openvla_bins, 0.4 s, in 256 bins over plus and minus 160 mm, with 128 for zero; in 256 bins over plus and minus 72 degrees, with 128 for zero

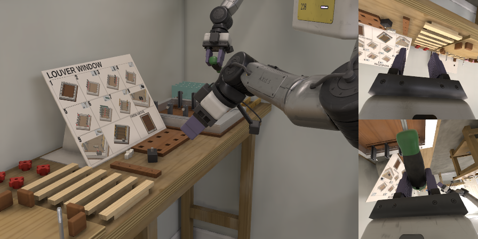R 128 -213 1498, -18 96 -23, 92 7 -40, 33. L 35 14 938, -60 63 49, -36 34 -87, 52. Base. Camera 453, 0 -96 -28

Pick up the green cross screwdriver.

108 137 56 102 123 137 66 130 114 160 139 136 145 141 128 128 128
